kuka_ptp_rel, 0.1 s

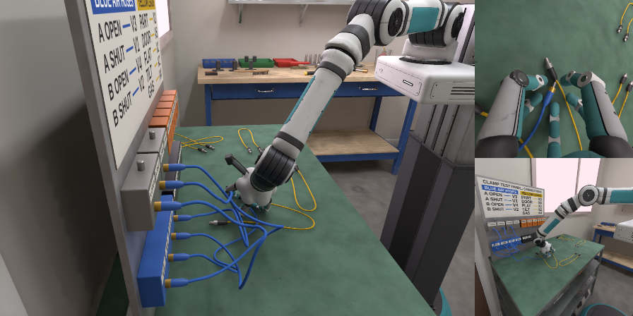R joints -40 81 57 138 -67 66, 613 265 28, 21 -63 -75, -98 -8 -21, 44, tips 0 -31 146, 29 -9 147, 18 24 147, -16 24 146, -27 -10 146. Torso joints 850. Base. Camera 638 1000 520, 1 -90 -45, -100 -1 1

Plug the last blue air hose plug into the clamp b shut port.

PTP_REL {A1 -0.01, A2 0.33, A3 -0.35, A4 0.02, A5 -0.03, A6 -0.01}
GRIP(25.2)
SET_thumb({thumb_x 0.0, thumb_y 3.5, thumb_z 0.0})
SET_index({index_x -3.3, index_y 0.7, index_z 0.1})
SET_middle({middle_x -2.1, middle_y -3.0, middle_z 0.1})
SET_ring({ring_x 2.1, ring_y -2.8, ring_z 0.3})
SET_little({little_x 3.7, little_y 0.8, little_z 0.3})
